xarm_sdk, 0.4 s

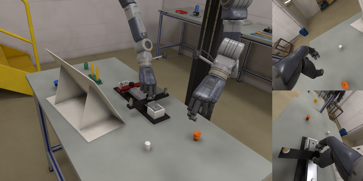R 379 77 84, 0 2 -100, 37 93 1, 21, tips 15 26 124, 24 61 125, 6 63 125, -10 42 56, -22 42 51. L 421 399 194, 0 0 -100, -97 -24 0, 44, tips 15 -17 124, 23 -76 126, 6 -76 125, -10 -40 66, -21 -39 59. Base. Camera 962 792 635, -50 -71 -50, -83 55 5
right.set_servo_cartesian([379.4, 77.4, 83.5, 179.2, -0.4, 158.3])
right.set_gripper_position(188)
right.move_thumb(14.6, 25.8, 124.0)
right.move_index(24.2, 60.8, 124.8)
right.move_middle(6.2, 63.3, 125.3)
right.move_ring(-10.0, 42.3, 56.3)
right.move_little(-21.9, 41.8, 51.1)
left.set_servo_cartesian([421.5, 398.5, 194.4, 179.9, -0.1, -76.0])
left.set_gripper_position(390)
left.move_thumb(15.4, -17.2, 124.5)
left.move_index(23.4, -76.4, 125.9)
left.move_middle(5.8, -76.0, 125.0)
left.move_ring(-10.0, -39.9, 65.8)
left.move_little(-21.1, -39.0, 59.3)
base.move(0.0, 0.0, 0.0)

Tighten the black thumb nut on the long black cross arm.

right.set_servo_cartesian([380.7, 75.2, 82.6, 180.0, 0.1, 111.3])
right.set_gripper_position(52)
right.move_thumb(15.8, 39.8, 120.0)
right.move_index(22.8, 55.1, 122.6)
right.move_middle(5.9, 53.3, 121.2)
right.move_ring(-10.2, 42.4, 56.2)
right.move_little(-21.5, 41.8, 50.9)
left.set_servo_cartesian([421.5, 398.4, 194.9, 180.0, -0.1, -76.1])
left.set_gripper_position(395)
left.move_thumb(15.5, -17.8, 124.4)
left.move_index(23.9, -76.8, 125.9)
left.move_middle(5.8, -76.8, 125.0)
left.move_ring(-10.0, -40.0, 66.0)
left.move_little(-21.1, -38.9, 58.5)
base.move(0.0, -0.1, 0.0)
